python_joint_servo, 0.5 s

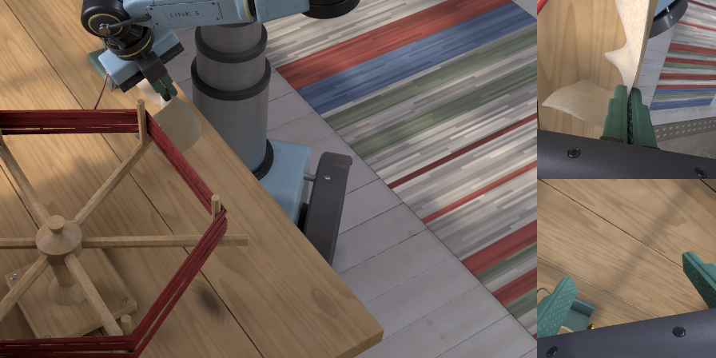R joints 97 70 -86 111 96 -99 41, 398 -362 230, 0 0 -100, 0 -100 0, 110. L joints 89 0 -100 81 104 -99 -57, 364 -17 121, -27 28 -92, -63 67 39, 2. Torso joints 235. Camera 1360 322 1067, -66 -11 -74, -21 98 4
right.servo_j([1.688, 1.224, -1.507, 1.930, 1.670, -1.719, 0.715])
right.gripper.move(0.110)
left.servo_j([1.561, 0.001, -1.750, 1.409, 1.814, -1.722, -0.987])
left.gripper.move(0.002)
torso.move(0.235)

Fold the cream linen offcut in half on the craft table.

right.servo_j([1.688, 1.223, -1.507, 1.932, 1.670, -1.719, 0.717])
left.servo_j([1.535, 0.264, -1.775, 1.884, 1.344, -1.262, -0.712])
left.gripper.move(0.000)
